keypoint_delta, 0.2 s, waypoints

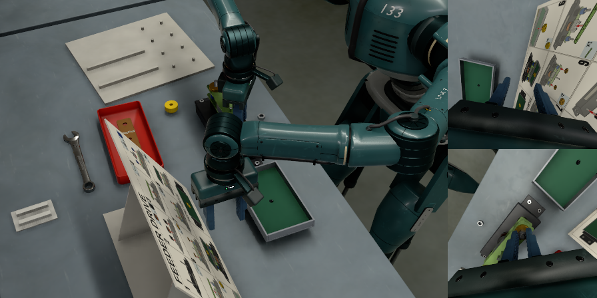R 17 1015 1160, 1 100 0, -27 0 -96, 16. L -16 971 830, 0 100 1, -93 0 -38, 50. Base. Camera 1128, -1 69 72, 100 2 0

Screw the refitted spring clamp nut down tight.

R499500500505500480495500522 L500500500 B500500500
